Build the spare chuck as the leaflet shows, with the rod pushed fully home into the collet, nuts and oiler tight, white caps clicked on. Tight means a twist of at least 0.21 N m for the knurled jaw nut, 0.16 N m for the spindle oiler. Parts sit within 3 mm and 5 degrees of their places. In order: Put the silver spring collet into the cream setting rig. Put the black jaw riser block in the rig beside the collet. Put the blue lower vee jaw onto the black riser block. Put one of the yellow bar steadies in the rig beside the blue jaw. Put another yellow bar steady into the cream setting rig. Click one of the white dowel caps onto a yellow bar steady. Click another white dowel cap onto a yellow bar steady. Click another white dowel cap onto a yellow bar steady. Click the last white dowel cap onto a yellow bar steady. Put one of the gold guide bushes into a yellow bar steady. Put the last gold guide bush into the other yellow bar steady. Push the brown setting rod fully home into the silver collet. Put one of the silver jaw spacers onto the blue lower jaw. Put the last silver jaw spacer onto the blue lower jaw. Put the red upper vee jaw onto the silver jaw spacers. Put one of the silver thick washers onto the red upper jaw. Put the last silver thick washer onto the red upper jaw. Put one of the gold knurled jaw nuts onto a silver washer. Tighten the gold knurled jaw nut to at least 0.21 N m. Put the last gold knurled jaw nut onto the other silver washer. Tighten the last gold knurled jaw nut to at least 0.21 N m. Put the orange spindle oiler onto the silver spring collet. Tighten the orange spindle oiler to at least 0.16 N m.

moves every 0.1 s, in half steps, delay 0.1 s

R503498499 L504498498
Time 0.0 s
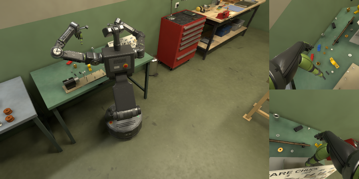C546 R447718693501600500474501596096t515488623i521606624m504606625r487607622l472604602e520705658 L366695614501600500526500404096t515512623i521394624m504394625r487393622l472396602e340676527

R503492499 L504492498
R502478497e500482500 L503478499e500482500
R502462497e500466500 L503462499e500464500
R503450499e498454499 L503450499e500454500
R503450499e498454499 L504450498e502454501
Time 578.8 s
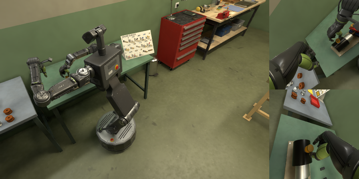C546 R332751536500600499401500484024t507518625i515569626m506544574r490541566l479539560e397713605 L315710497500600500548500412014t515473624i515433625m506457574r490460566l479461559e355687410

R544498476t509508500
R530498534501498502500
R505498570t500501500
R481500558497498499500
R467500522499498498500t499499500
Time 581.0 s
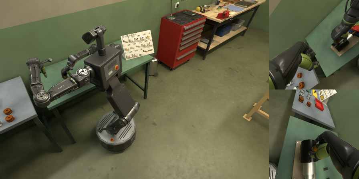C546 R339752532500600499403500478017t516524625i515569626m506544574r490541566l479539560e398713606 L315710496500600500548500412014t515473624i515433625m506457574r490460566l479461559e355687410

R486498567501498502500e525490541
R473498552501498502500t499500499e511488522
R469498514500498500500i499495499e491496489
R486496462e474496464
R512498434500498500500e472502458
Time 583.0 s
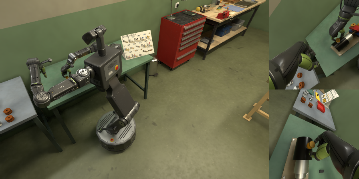C546 R333752541499600499405499468017t515524624i515570626m506544574r490541566l479539560e401711611 L315710497500600500548500412014t515473624i515433625m506457574r490460566l479461559e355687410

R518498433
R539498453500496500500t503502500
R541496494t507506500
R515498545500498500500t502502500
R485498568e524490537
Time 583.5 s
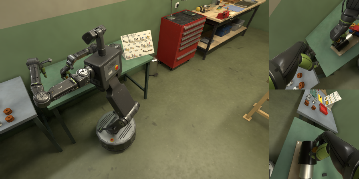C546 R338751533500600500406500465017t516524624i515569626m506544574r490541566l479539560e401712610 L315710496500600500548500412014t515473624i515433625m506457574r490460566l479461559e355688410

R467500546500498500500t499500500
R466500509500498500500i499495499
R491498459
R519496435500498500500
R531496451500496500500
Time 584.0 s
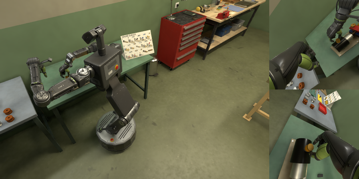C546 R334752535500600499407500463022t508519624i515569625m506544574r490541566l479539560e398711608 L315710497500600500548500412014t515473624i515433625m506457574r490460566l479461559e355687410

R527496483499496503500t508506500
R510498520t502502500
R494498536500498500500
R493498527
hold
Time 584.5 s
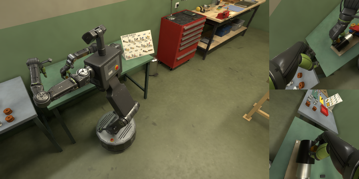C546 R335752537500600499408499460017t515524624i515569625m506544574r490541566l479539560e400711610 L315710496500600500548500412014t515473624i515433625m506457574r490460566l479461559e355687410

hold
hold
Rt500505500i500495500
R501498502500498500500
Rt500505500i500495500
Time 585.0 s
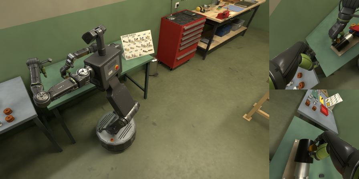C546 R335752536500600499408500460013t515527625i515567626m506544574r490541566l479539560e400711610 L315710496500600500548500412014t515473624i515433625m506457574r490460566l479461559e355687410

Rt500506499i501494499
Rt501518495i503483495m500500497r500500497l500500498
R503498501500502500500t502528489i504473489
R503498501498516501500t502531487i504471487m500500497r500500497l501500497
R502498503498530501500t503532487i506470487m500500497r500500497
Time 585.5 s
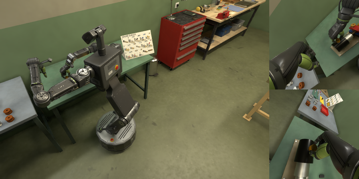C546 R335752536500600499407499464010t515528624i515564625m507544571r490541563l479539557e400712610 L315710496500600500548500412014t515473624i515433625m506457574r490460566l479461559e355687410

R502496503500536500500m500500497r500500497l501500498
R503496501500536500500m500500497r500500497l500500498e486498480
R504498502501536502500t507532487m500500497r500500497l500500498
R503498505501538502500
R503498505500538500500t510532487m500500497r500501497l500501498
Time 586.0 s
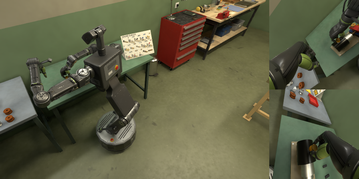C546 R335752536499600499400499497010t510529624i516564625m507544567r490540559l479540554e397713605 L315710496500600500548500412014t515473624i515433625m506457574r490460566l479461559e355687410

R503498505502534499500
R503496505502522499500t512532487m500500497l500501498
hold
Rt514532487m500501499r499501499l500501499
hold
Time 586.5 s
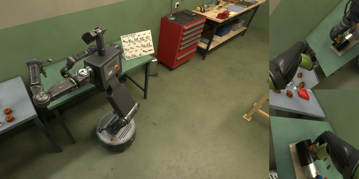C546 R335752536499600499401499513010t509529624i516564625m507544563r490542557l478541552e396714602 L315710496500600500548500412014t515473624i515433625m506457574r490460566l479461559e355687410

R504498502500500500500
hold
hold
Rt515532487i505471488r500501499
R503498501500500500500
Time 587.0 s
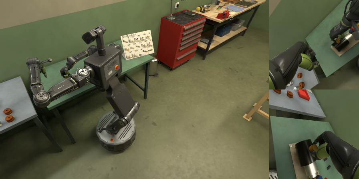C546 R335752536499600498401499512010t510529624i515564625m507545563r490542556l478542551e396714602 L315710496500600500548500412014t515473624i515433625m506457574r490460566l479461559e355687410

hold
hold
hold
R503498501500500500500t515533486i505472488
hold
hold
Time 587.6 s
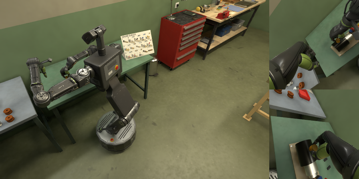C546 R335752536499600498401499511011t512529624i517564625m507545563r490543556l478542551e396714602 L315710496500600500548500412014t515473624i515433625m506457574r490460566l479461559e355687410

Rt514533486i502471487
hold
Rt512528490i501472488
Rt506512497i500489497
Rt500499500i501501500
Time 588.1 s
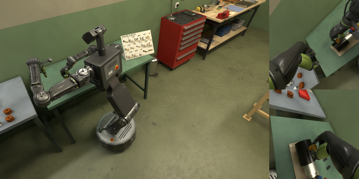C546 R335752536499600499401499511011t514528624i519564626m507545563r490543556l478542551e396714602 L315710496500600500548500412014t515473624i515433625m506457574r490460566l479461559e355687410

Rt499498500i501503500
Rt499496499i501505500
Rt501493500i499508500m500499504r500499504l500499501
Ri497505500m500498507l501498505
Rt502497500i497502500m500498507r500498507l500499504
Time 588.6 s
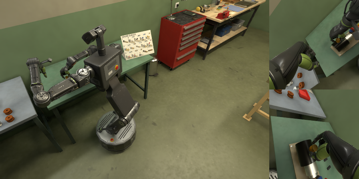C546 R335752536499600498401499511022t514521624i518572626m507544567r490542559l478540553e396714602 L315710496500600500548500412014t515473624i515433625m506457574r490460566l479461559e355687410

R504496502t501500500i497500500m500500506l500499502
R504482502502504499500m500501504r500501503l500500502
R505464504r500500502
R505458504r500500502
R505462504m499500501l500500502
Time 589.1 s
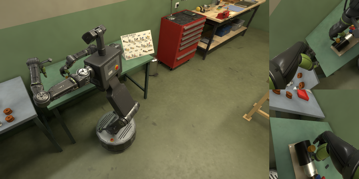C546 R335746536499600499401500513022t515521624i515572626m507544573r490541565l478540557e395711602 L315710496500600500548500412014t515473624i515433625m506457574r490460566l479461559e355687410

R504474502r500500501
Rm500500501
R503496501l501500501
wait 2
Rl500499501
hold
R504500502
hold
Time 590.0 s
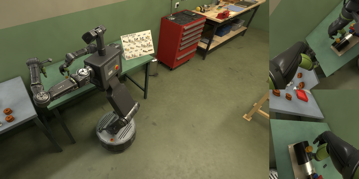C546 R335743536499600499401500513022t515521624i515573626m506544574r490541566l478539560e394709602 L315710496500600500548500412014t515473624i515433625m506457574r490460566l479461559e355687410

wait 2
Ri500501500
Rt500494501i500508501m499501505r500499502
Rt500483502i501517501m498509529r500497518l501498510
Rt500474500i502523500m497536547r498518546l500505533
Rt501476498i502523498m497559541r497557552l496534546
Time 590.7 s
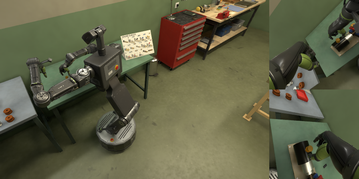C546 R335743537499600499401500513052t515504626i516590627m504554606r490539589l480536575e394709602 L315710496500600500548500412014t515473624i515433625m506457574r490460566l479461559e355687410

Rt500483497i505513498m500552519r498561534l490562531
Ri504508498m501524502r500545508l493557507
Rt500497499m501509499r500518498
Rr500508498l501511495
Rr500504499 B500499498
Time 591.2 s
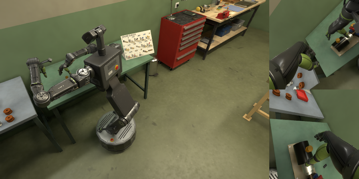C546 R335743537500600499401500513096t515488623i521606624m504606625r488606622l471604603e394709602 L315710496500600500548500412014t515473624i515433625m506457574r490460566l479461559e355687410

B500494491
B500485479
R504496507 B499476467
B498468456
B498461446
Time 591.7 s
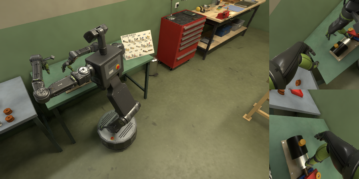C546 R343743555500600499403500523096t515488623i521606624m504606625r488607622l472604602e409709615 L320710516500600500540500408014t515473624i515433625m506457574r490460566l479461559e351687427

B498456438
B497452432
B496448427
B496446424
B496447424
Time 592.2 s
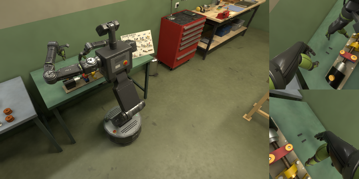C546 R375743600499600499412500547096t515488623i521606624m504606625r488607622l472604602e453709640 L342710569500600500514500401014t515473624i515433625m506457574r490460566l479461559e349687474

B496448426
B496450430
B497454435
B497460443
B498466452
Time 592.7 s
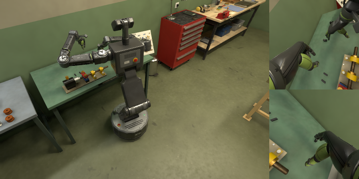C546 R420743637499600499428500569096t515488623i521606624m504606625r488607622l472604602e502709654 L380709617500600500487500401014t515473624i515433625m506457574r490460566l479461559e359687520

B499473462
B500482474
B500491487
hold
hold
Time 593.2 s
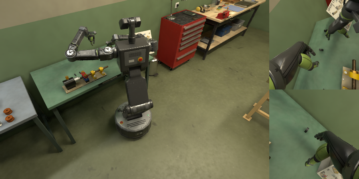C546 R431743644499600500433500574096t515488623i521606624m504606625r488607622l472604602e518709655 L390710626500600500480500402014t515473624i515433625m506457574r490460566l479461559e365687534

hold
hold
hold
hold
hold
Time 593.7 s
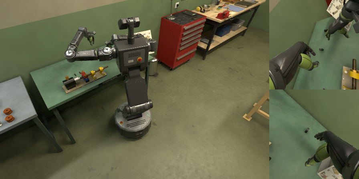C546 R431743644499600500433500574096t515488623i521606624m504606625r488607622l472604602e518709655 L390710626500600500480500402014t515473624i515433625m506457574r490460566l479461559e364687534

hold
hold
hold
hold
R519468513498502499500t500516501i500484501m500488500r500488500l500491504
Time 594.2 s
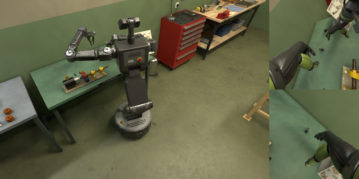C546 R431743644499600500433500574096t515488623i521606624m504606625r488607622l472604602e518709655 L390710626500600500480500402014t515473624i515433625m506457574r490460566l479461559e364687534

R533438526497504497500
R541420535495504496500t500514500i500487500m500488500r500489500l500494503
R544412538493504496500t500512500i500488500m500488500r500489500l501492503e530438518
R545406541493504496500t500514500i500487500m500488500r500489500l501481503e538416519
R547406541493504496500t500514500i500488500m500488500r500489500l500482502e542406514 Le500502500
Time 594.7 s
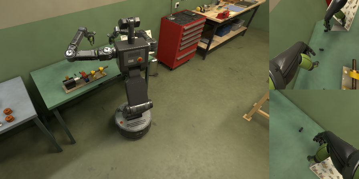C546 R443719655503600494436506577052t515514624i521579625m504584625r488585622l473582609e526695660 L390709626500600500480500402014t515473624i515433625m506457574r490460566l479461559e364686534

R554414548492506493500t500511500i500488500m500488500r500488500l500487500e539426509
R560424554492506493500t500508500i500495500m500488500r500488500l500496500e539452505
R562442561492506493500t500501500i500495500m500495500r500493500l500496500e543468504
R565470564490508492500t500502500m500495500r500494500l500497500
R562484561492508493500m500499500
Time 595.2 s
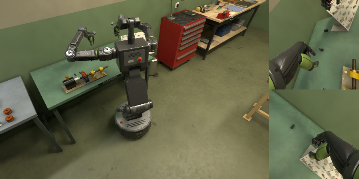C546 R459705671509599485442517580032t515523624i521569625m504571626r488571622l472572609e539682662 L390710626500600500480500402014t515473624i515433625m506457574r490460566l479461559e364687534

R559494558492506493500t500509498i500495499m500497499
R563498563488508492500t500502500i500498500
R571500572486510491500t500499500i500501500m500499500
R567500569488510492500
R562500561488510492500
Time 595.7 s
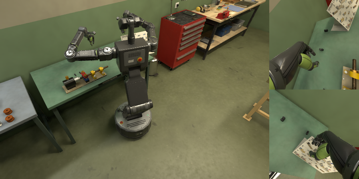C546 R474705687514596474450529581029t515525624i521568625m504569625r488570622l472572609e548683662 L390710626500600500480500402014t515473624i515433625m506457574r490460566l479461559e364687534

R562500561488508492500
R563506563488508492500
R568514567488508492500
R574524574490508492500
R576532576493506496500e504496501
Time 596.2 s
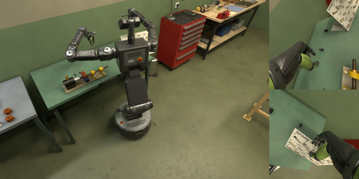C546 R492708705519590462459543581030t515524624i521569625m504569625r488570622l472572609e550682662 L390710626500600500480500402014t515473624i515433625m506457574r490460566l479461559e364687534

R573538573495506496500
R562532559497504497500
R549526544499502497500
R526514523
R509504505
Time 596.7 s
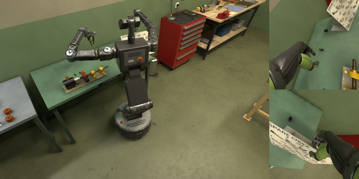C546 R507716720519588457463547580030t515524624i521569625m504569625r488570622l472572609e549682662 L390710626500600500480500402014t515473624i515433625m506457574r490460566l479461559e364687534

hold
R501496496500500500500
R503498499
R503498499
hold
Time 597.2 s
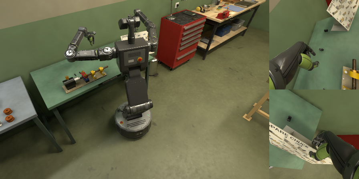C546 R507716720520588458463547580030t515524624i521569625m504569625r488570622l472572609e549682662 L390710626500600500480500402014t515473624i515433625m506457574r490460566l479461559e364687534

hold
R506518489
R510538484
R512546483
R510540484500498500500
R506524489
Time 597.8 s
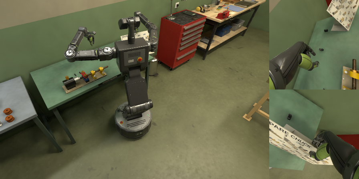C546 R508725717520588458462547580030t515524624i521569625m504569625r488570622l472572609e555689662 L390710626500600500480500402014t515473624i515433625m506457574r490460566l479461559e364687534

hold
hold
Rt500504500i500496500m500495500r500494500l500495500
hold
Ri500496500m500495500r500494500l500495500
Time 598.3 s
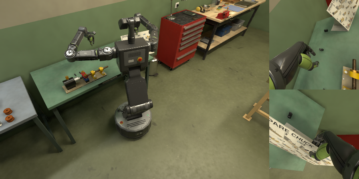C546 R508726716520588458462547580025t515526624i521567625m504567625r488567622l472569609e556690662 L390710626500600500480500402014t515473624i515433625m506457574r490460566l479461559e364687534

Rt500503500i500496500m500495500r500494500l500495500
Rt500503500i500496500m500495500r500494500l500495500
Rt500503500i500496500m500495500r500494500l500495500
Rt500503500i500496500m500495500r500494499l500495500
Rt500503500i500496500m500495500r500494499l500495500
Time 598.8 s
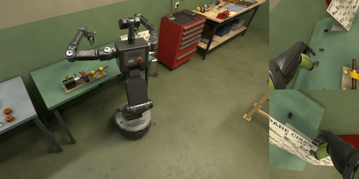C546 R508726717520588458462547580013t515531624i521560625m504558625r488556622l472561609e556689662 L390710626500600500480500402014t515473624i515433625m506457574r490460566l479461559e364687534

Rt500504500i500495500m500495500r500495500l500495500
Rt500504500i500495500m500495500r500501500l500495500
Rt500504500i500495500m500495500r500501500l501496500
Rt500504500i500495500m500499500
Rt500504500
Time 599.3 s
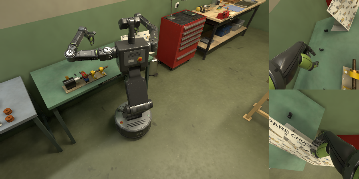C546 R508726717520588458462547580001t515536624i521553626m504552626r488555622l473554609e556690662 L390710626500600500480500402014t515473624i515433625m506457574r490460566l479461559e364687534

Rt500504499i500497499m500497499r500499499l500495500
Rt501515494i500492496m500493497r500497499
Rt503526488i499486493m501490495r500497499
Rt503529486i499485493m501490495r501497499l501498499
R499498496i498485493r501497499l502497499
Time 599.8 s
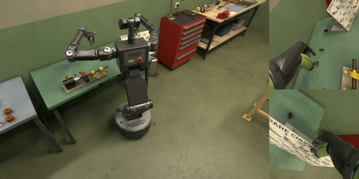C546 R508726717521588458462547580000t516539624i522551625m505551626r488552621l472550610e556690662 L390710626500600500480500402014t515473624i515433625m506457574r490460566l479461559e364687534

R483498482l501498499
R463496466500498500500t501529486r500499500
R451496458500496500500i492486493
R447496457500496500500e483500501
R449498457499496502500e482500504
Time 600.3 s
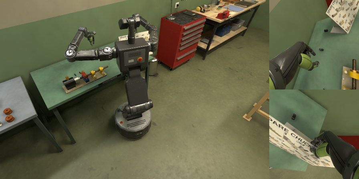C546 R499726710522588458460547579000t516539624i523551625m505551626r488551621l473550609e554691662 L390710626500600500480500402014t515473624i515433625m506457574r490460566l479461559e364687534

R449498457499496502500r500498499l502498499e478502503
R451498458500496500500e475502500
R451496458500496500500
R449496457500496500500
R449498457r500498499l501500500
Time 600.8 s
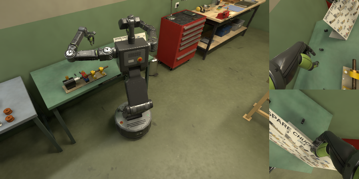C546 R485726699523588459457547577000t516539623i520552625m505551626r488550621l473549609e547691663 L390710626500600500480500402014t515473624i515433625m506457574r490460566l479461559e364687534

R450498456500496500500
R453496459
R455496459500496500500
R459498465l499500500
R478498478
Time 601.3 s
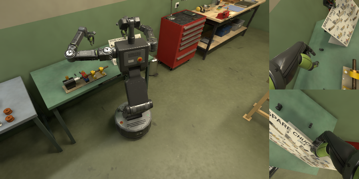C546 R471726688524588460454547576000t516539623i520552625m505551626r488550620l474549609e539692662 L390710626500600500480500402014t515473624i515433625m506457574r490460566l479461559e364687534

hold
hold
hold
R503496499
hold
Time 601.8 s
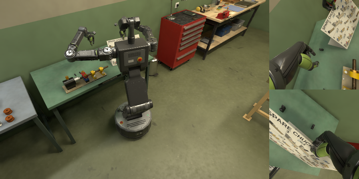C546 R469726686524588460454547576000t516539623i520552625m505551626r488550620l473549609e538692662 L390710626500600500480500402014t515473624i515433625m506457574r490460566l479461559e364687534

R501496498
R501496498
hold
hold
R505496497500498500500t501521491i500488495m500493496
Rt500507498i500496499m500497499r500499500
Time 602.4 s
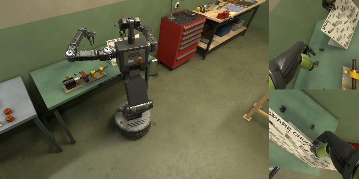C546 R469726686524588460454547575000t516539623i520552625m505551626r488550620l473549609e538692662 L390710626500600500480500402014t515473624i515433625m506457574r490460566l479461559e364687534

R504498499t500499500i500501500m500501500r500501500l500501500
R502494501t500497500i499503500m500503500r500504500l500504500
R495470509t500495500i499507501m501505500r500506500l499505500
R490442518t500484500i500517499m501519499r500512500l499520501e470454494
R496422513t499488501i501515500m500517500l500518500e480428491
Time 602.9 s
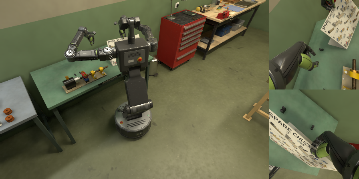C546 R467720688524588460454547575014t516531624i519561626m505559626r488557621l472558610e535687662 L390710626500600500480500402014t515473624i515433625m506457574r490460566l479461559e364687534

R504412499t499493500i501508499m499510499r500510501e491418489
R514416490r500508501l501505499e499434489
R518434485l500502500
R513462487i501500500
hold
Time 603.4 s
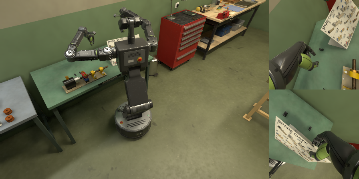C546 R469701687524588460454547575029t515524624i521569625m504569625r488569621l473572609e535672660 L390710626500600500480500402014t515473624i515433625m506457574r490460566l479461559e364687534

hold
hold
hold
hold
R505500497
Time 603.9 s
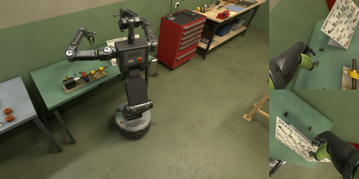C546 R469701687525588460454547575030t515524624i521569625m504569625r488569621l473572609e535672660 L390710626500600500480500402014t515473624i515433625m506457574r490460566l479461559e364687534

hold
R504500499
R504498499
hold
hold
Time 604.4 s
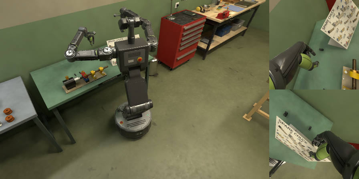C546 R469702687525588460454547575030t515524624i521569625m504569625r488569621l473572609e535673660 L390710626500600500480500402014t515473624i515433625m506457574r490460566l479461559e364687534

hold
hold
hold
hold
hold
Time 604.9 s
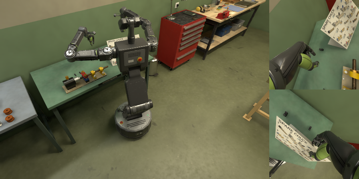C546 R469701687525588460454547575030t515524624i521569625m504569625r488569621l473572609e535673660 L390710626500600500480500402014t515473624i515433625m506457574r490460566l479461559e364687534

done
